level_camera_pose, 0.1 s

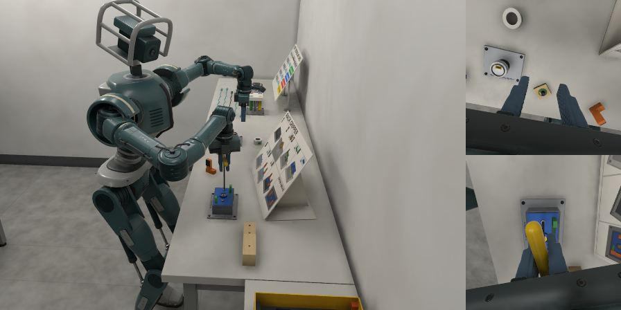R -21 704 1293, 1 100 0, 99 -1 17, 13. L 60 672 1731, 0 100 0, -4 0 -100, 42. Base. Camera 851, 1 45 89, 100 -2 0
R495676573501600500599499517013 L515668683500600500496500400042 B500500500

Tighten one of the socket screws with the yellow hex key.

R495676573501600500598499518000
